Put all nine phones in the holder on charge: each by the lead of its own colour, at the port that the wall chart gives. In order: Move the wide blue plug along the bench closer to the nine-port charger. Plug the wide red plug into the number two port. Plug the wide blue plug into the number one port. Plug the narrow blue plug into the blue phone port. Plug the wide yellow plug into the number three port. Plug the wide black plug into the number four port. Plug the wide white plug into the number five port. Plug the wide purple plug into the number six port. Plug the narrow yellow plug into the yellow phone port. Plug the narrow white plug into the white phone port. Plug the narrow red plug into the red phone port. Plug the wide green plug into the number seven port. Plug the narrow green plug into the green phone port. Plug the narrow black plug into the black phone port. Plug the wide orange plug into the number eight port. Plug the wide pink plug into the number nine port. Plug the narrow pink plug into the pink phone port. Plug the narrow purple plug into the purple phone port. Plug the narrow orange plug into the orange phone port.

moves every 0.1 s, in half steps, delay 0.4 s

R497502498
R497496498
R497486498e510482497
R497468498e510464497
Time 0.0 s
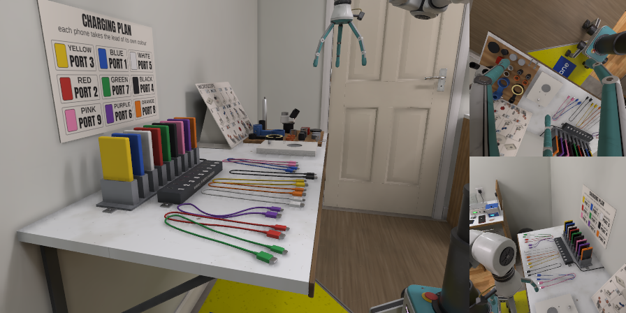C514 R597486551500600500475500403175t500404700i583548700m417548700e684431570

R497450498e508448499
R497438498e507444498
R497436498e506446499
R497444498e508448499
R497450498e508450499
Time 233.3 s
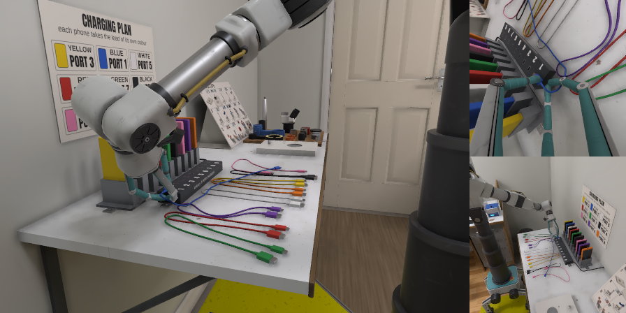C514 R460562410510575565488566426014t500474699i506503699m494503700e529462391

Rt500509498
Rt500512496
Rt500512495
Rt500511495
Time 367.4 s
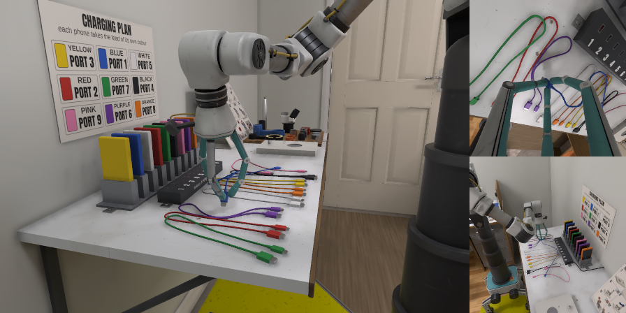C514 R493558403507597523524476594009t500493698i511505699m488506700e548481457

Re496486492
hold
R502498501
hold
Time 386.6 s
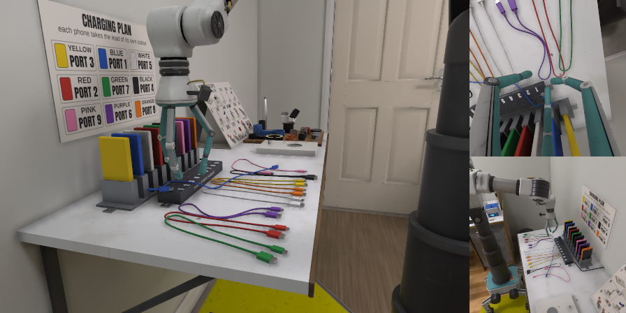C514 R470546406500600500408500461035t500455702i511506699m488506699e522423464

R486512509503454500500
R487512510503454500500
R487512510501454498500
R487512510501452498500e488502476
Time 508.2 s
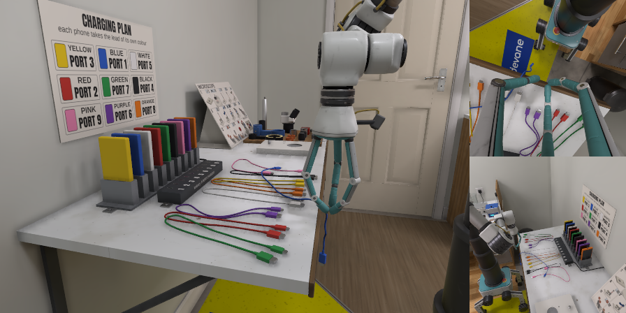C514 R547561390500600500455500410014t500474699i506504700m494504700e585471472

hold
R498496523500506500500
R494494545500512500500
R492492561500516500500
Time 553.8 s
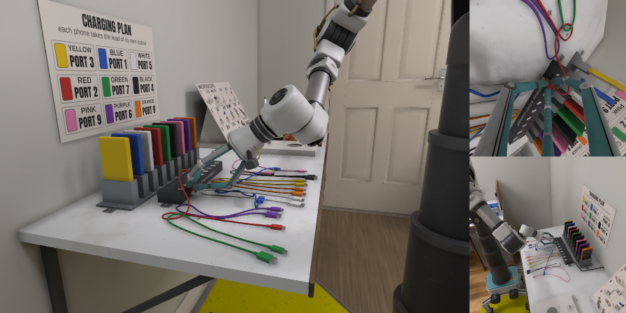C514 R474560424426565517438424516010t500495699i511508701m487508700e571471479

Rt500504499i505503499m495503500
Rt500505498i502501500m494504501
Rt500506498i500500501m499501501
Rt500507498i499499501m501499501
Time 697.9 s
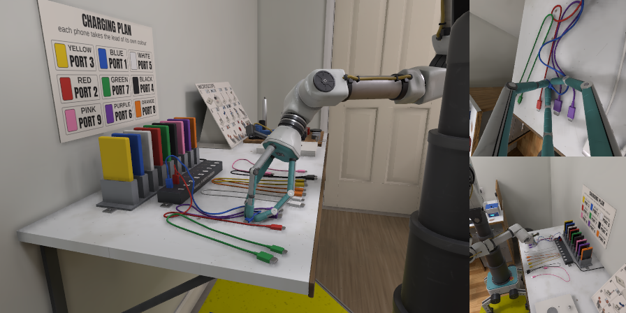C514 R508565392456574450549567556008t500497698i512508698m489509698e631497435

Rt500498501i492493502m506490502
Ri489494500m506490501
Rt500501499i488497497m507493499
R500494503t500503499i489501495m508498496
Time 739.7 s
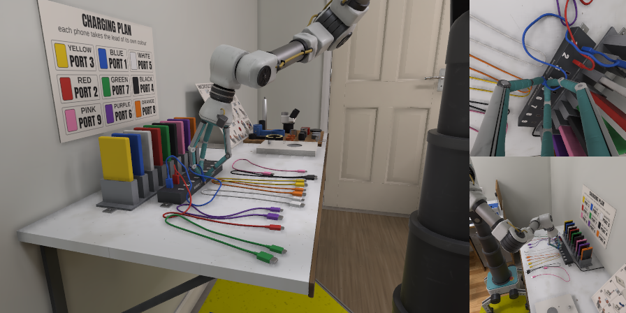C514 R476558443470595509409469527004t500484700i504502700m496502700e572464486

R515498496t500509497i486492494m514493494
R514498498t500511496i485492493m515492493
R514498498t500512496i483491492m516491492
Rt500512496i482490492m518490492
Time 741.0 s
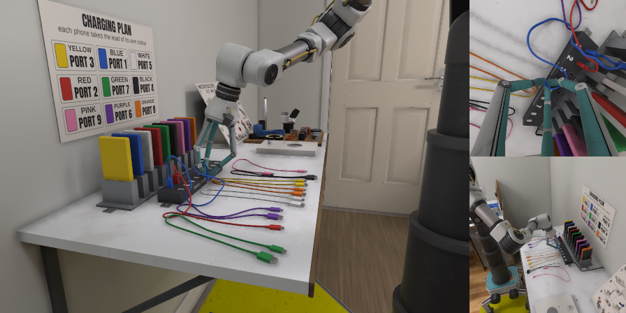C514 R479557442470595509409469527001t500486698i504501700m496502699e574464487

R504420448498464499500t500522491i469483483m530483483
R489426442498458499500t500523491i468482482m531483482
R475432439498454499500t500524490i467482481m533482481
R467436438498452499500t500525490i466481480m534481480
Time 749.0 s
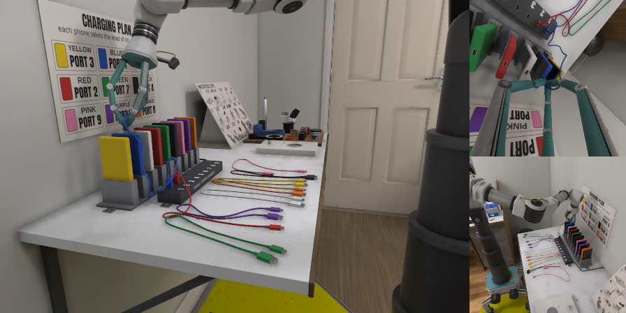C514 R435521425482590461480458412000t500489697i503502699m497502699e538440477

R500506503498500489500
R498508503496500479500
R496506502494500481500
R500506500497500488500
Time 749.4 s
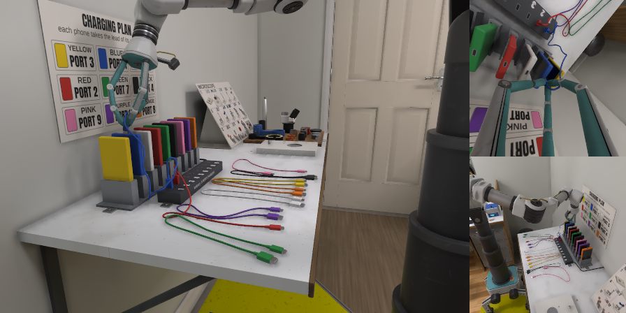C514 R435521425482590461480458412000t500489697i503502699m497502699e538440477

hold
hold
hold
R504502501
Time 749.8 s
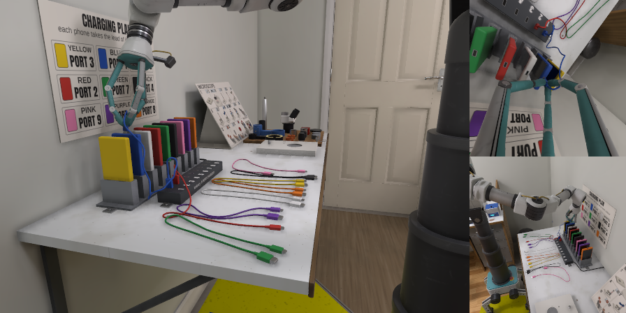C514 R435521425490591459476458413000t500489697i503502699m497502699e533439472

R504498501
R507498500
R507498500
R508498499
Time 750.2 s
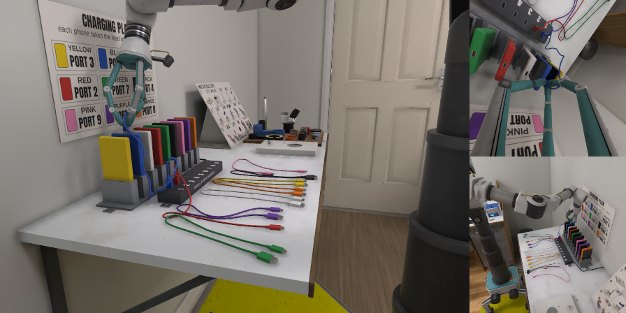C514 R435521425491591459475458413000t500489697i503502700m497502699e533439472

hold
hold
hold
R503500502
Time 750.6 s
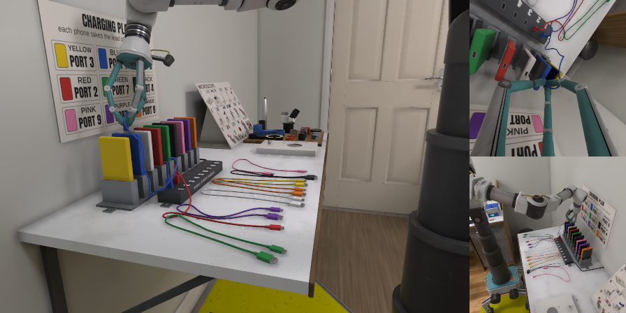C514 R436521425491591459475458413000t500489697i503502699m497502699e533439472

hold
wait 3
R503500502
hold
hold
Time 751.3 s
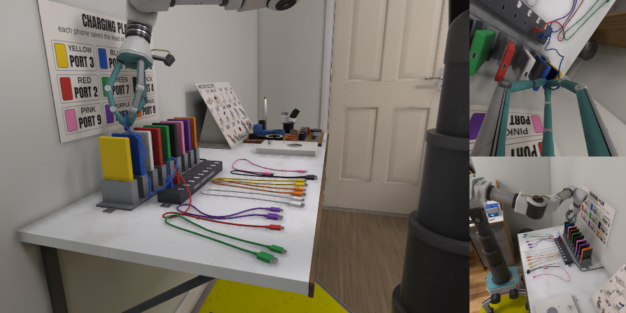C514 R436521425491591459475458413000t500489697i503502699m497502699e533439473

hold
R502498501
R499500502
R499502502
R500506500
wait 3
R503500502
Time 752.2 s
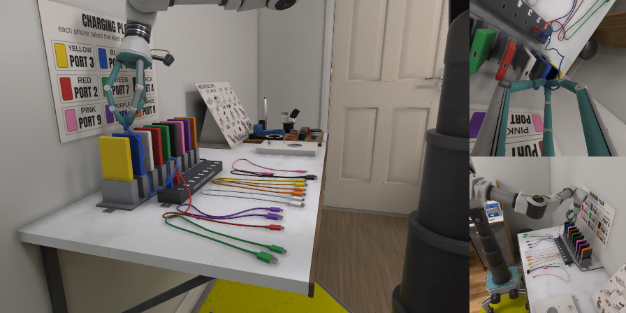C514 R435520425491591459475458413000t500489697i503502699m497502699e533439472

R505496504
hold
hold
R503500502
hold
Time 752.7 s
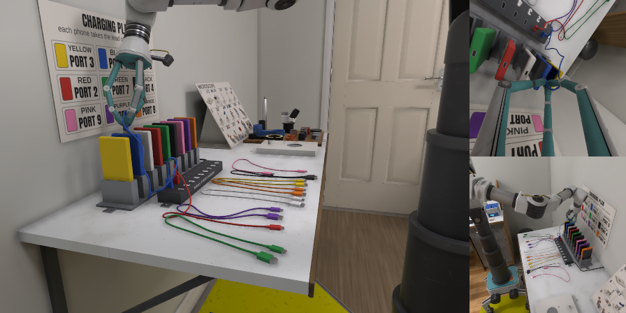C514 R435521425491591459475458413000t500489697i503502699m497502699e533439472

hold
hold
R504502501
R504504501
R504506501
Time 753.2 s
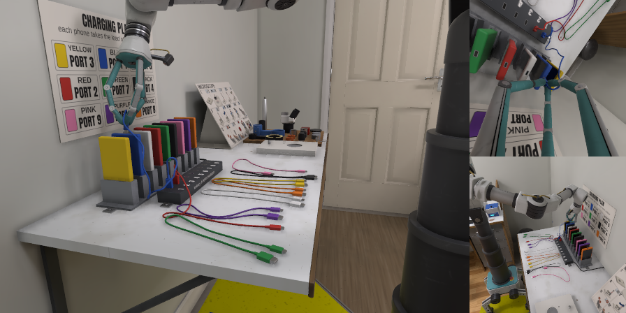C514 R435520426491591459475458413000t500489697i503502699m497502699e533439472

R504508501
hold
hold
hold
R506500502
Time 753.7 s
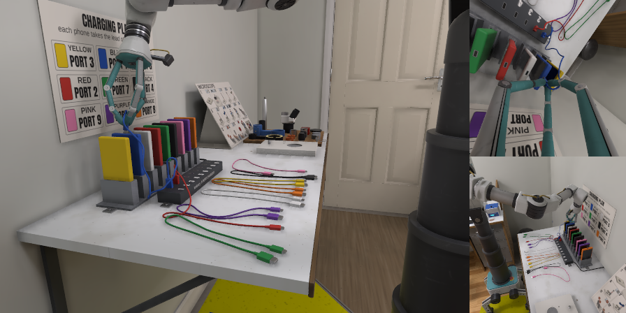C514 R435521426491591459475458413000t500489697i503502700m497502699e533439472

R506498502
hold
R504500501
R506504499
R506506499
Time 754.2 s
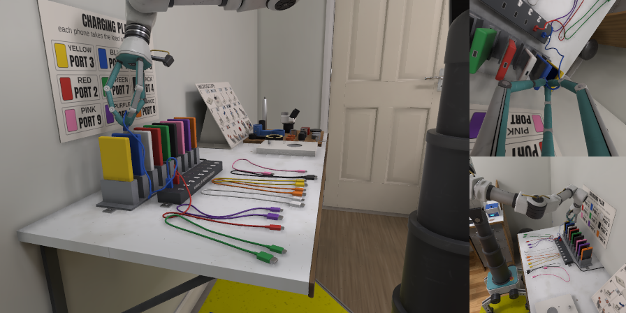C514 R435521426491591459475458413000t500489697i503502700m497502699e533439472

R504508501
hold
hold
hold
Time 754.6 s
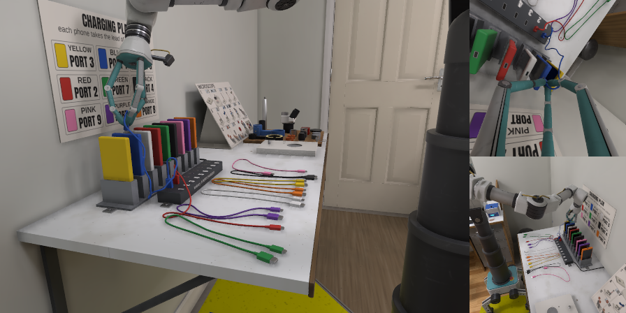C514 R436521426491591459475458413000t500489697i503502700m497502699e533439472

R501504498505500494500
R498504496511500486500
R493502492514500481500
R494502491517500480500
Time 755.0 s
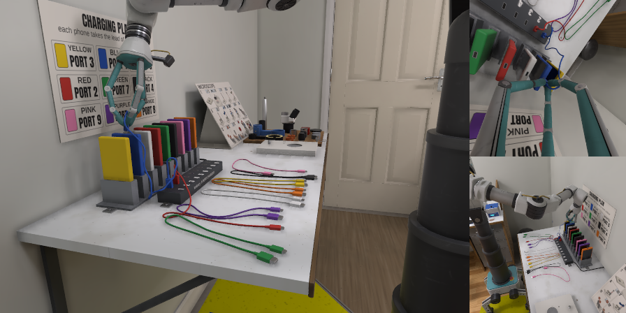C514 R435521426491591459475458413000t500489697i503502700m497502699e533439472

R498504493
R501504498508500493500
hold
hold
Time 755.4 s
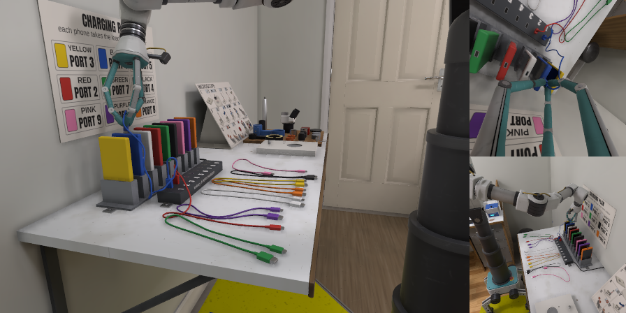C514 R435521425498593464472464411000t500489697i503502700m497502699e527437464

R506504502
hold
R509504502
hold
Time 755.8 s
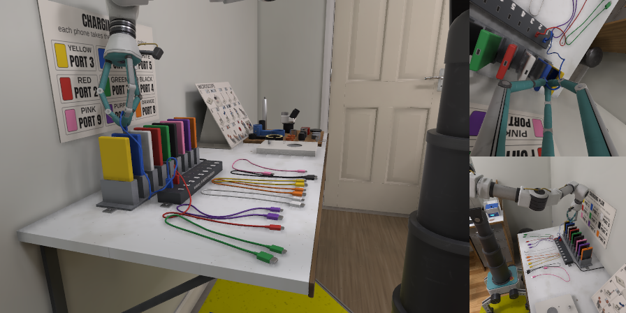C514 R434521425502595468471470409000t500489697i503502699m497502699e524436461

R509508502
R506508502
hold
hold
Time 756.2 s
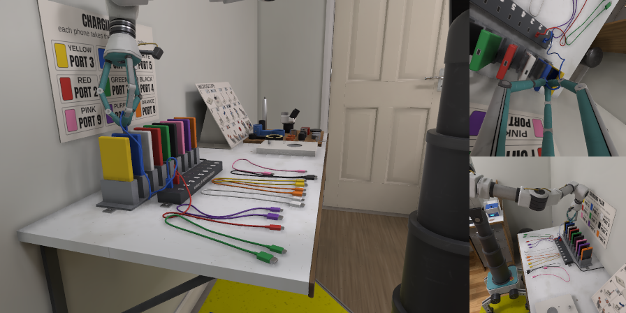C514 R435521425502595468471470409000t500489697i503502700m497502699e525436462

R506508502
hold
hold
R506508502500514500500
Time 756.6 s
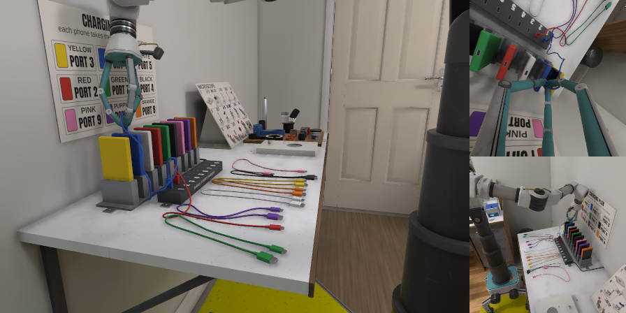C514 R435521425502595468471470409000t500489697i503502700m497502699e525436462

R507508500500526500500e506502512
R508508503498526499500
hold
hold
R506508499
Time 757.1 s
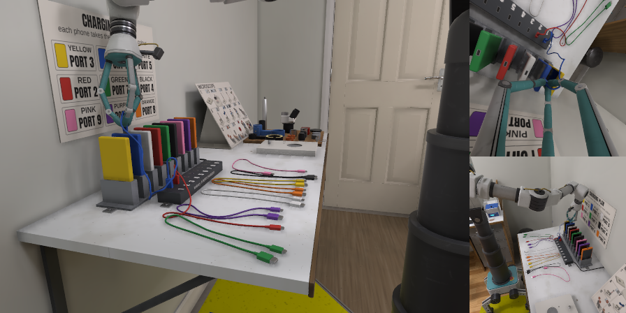C514 R434521425500595468466470411000t500490697i503502700m497502699e526436464

hold
R506508499500498500500
R504508501500490500500
R504510501501482498500
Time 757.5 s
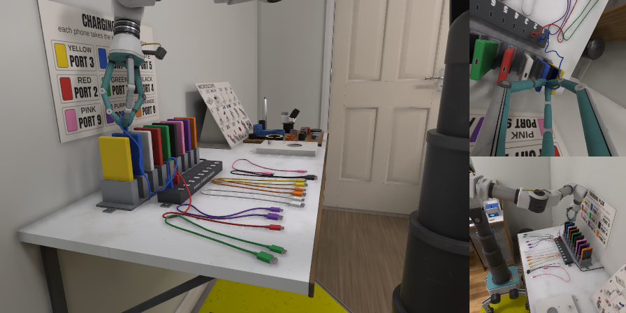C514 R434521425498594467460469414000t500490697i503502700m497503699e527436465

R504512501501474498500
R504512501500474500500
R506512502500480500500
hold
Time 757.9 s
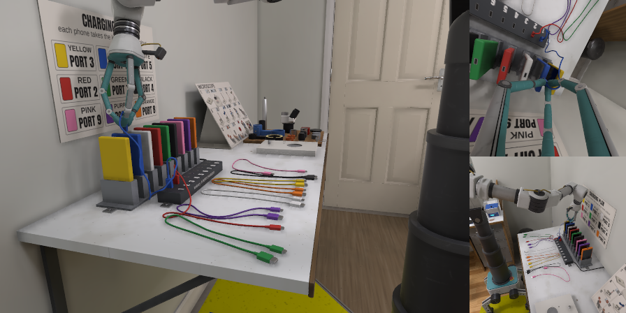C514 R434521425499595467464469412000t500490696i503503700m497503699e526436464

hold
R507510500
hold
hold
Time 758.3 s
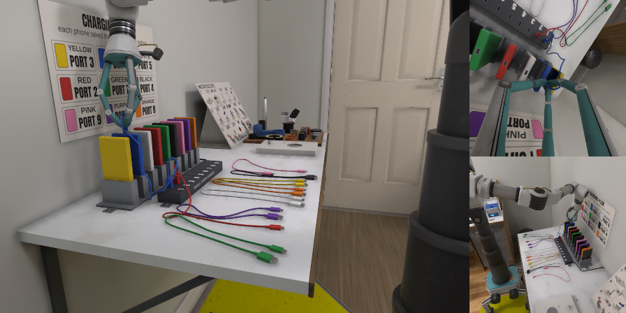C514 R435521425503595468475469408000t500490696i503503700m497503699e524435460

R506512502500506500500
R508514503500512500500
R508516503500514500500
R508516503501514498500
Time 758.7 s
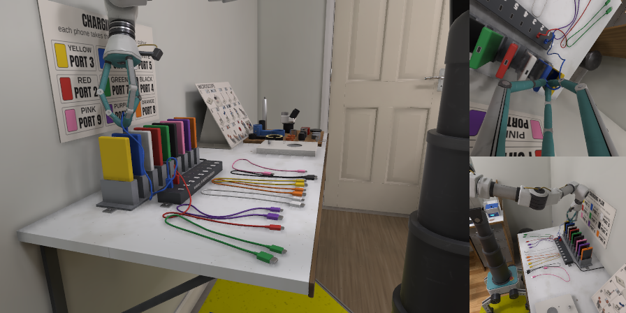C514 R435521425504595468475470408000t500490696i503503700m497503699e523435460

R506516502
hold
hold
hold
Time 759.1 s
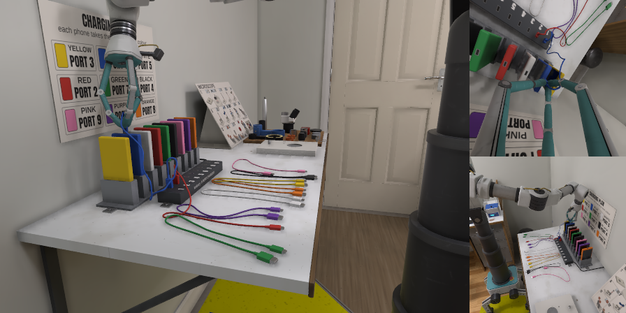C514 R435522425501595468469470410000t500490696i503503700m497503699e525436462

hold
hold
R507516500498496499500
R506518502498492499500
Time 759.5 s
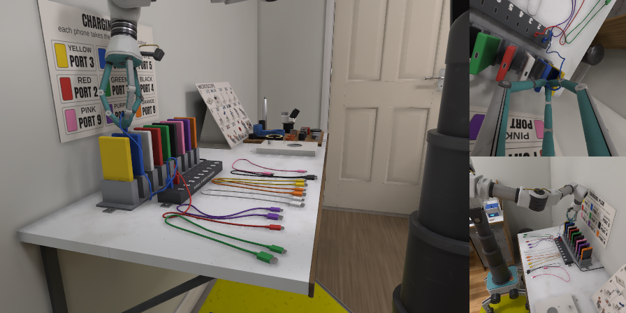C514 R434522425501595468467470410000t500491696i503503700m497503699e525436462

R507518500t500533485
R507518500500496500500
hold
hold
R506518502
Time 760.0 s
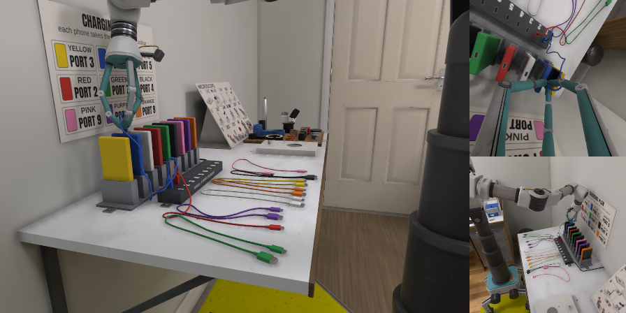C514 R434522425502595467470469410000t500492695i503504700m497504699e524436461

hold
hold
R507512500
hold
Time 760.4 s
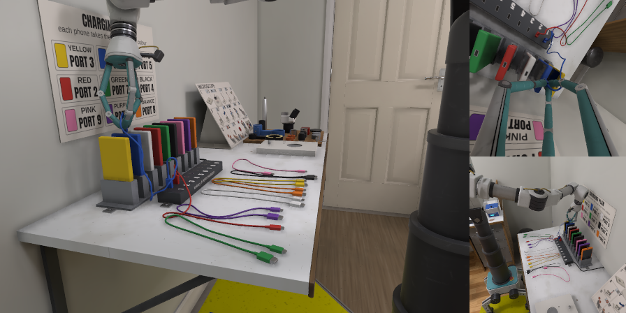C514 R434522425502595468471469409000t500492695i503504700m497504699e524436461

hold
R507514500
R507516500
hold
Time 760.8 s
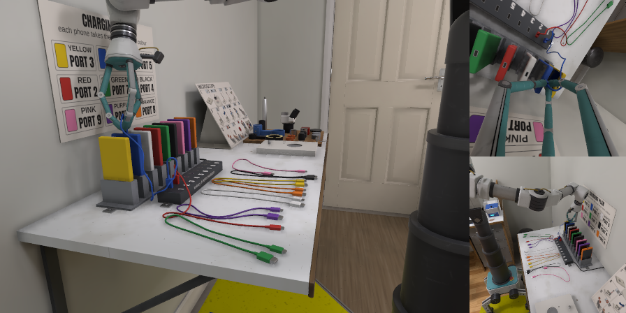C514 R435523425502595468471470409000t500492695i503504700m497504699e524436461

hold
R507512500
R504508501
R504502501
R504498501
R504496501
R504492501
hold
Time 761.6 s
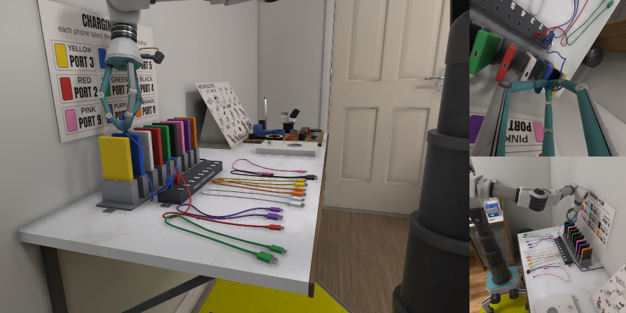C514 R435523425502595468471470409000t500492695i503504700m497504699e524436461

hold
hold
hold
hold
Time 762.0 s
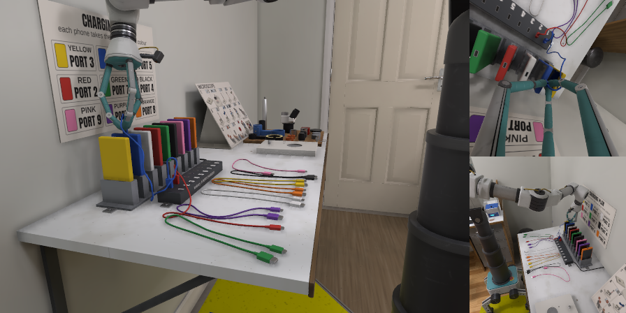C514 R434523425502595468471470409000t500492695i503504700m497504700e524436461

hold
R503502502
R503504502
R504504501
hold
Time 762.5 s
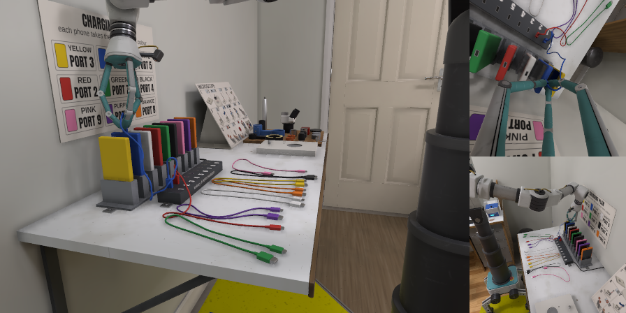C514 R434522425502595468471470409000t500492695i503504700m497504700e525436461

hold
hold
Rt500505497i478485486m521486487
R504500501t500487500i511505499m488505500
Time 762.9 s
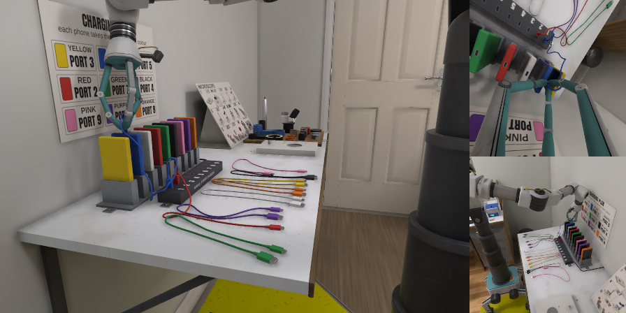C514 R434523425502595468471470409000t500492695i503504700m497504700e524436461

Rt500488499
Rt500488500i511507501
Rt500497502m495503501
Rt500501503
Rt500503503
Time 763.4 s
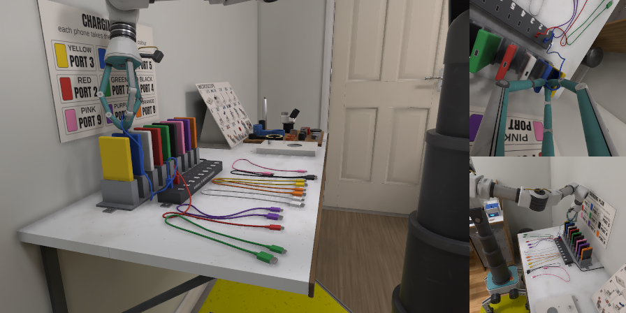C514 R434523425502595468471470409015t500481695i510506699m490506699e524436461

hold
Rt500500502
hold
hold
